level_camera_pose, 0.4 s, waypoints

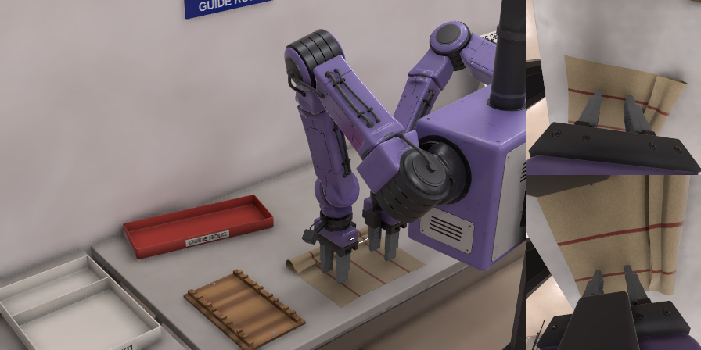R 257 991 1517, 0 100 0, -59 0 81, 40. L 139 992 1433, 0 100 0, -59 0 80, 40. Base. Camera 1815, -1 46 89, 100 2 0
R564748629500600500441500581040 L535748608500600500441500580040 B500500500

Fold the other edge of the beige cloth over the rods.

R569747623500600500441500581041 L539748602500600500441500581040
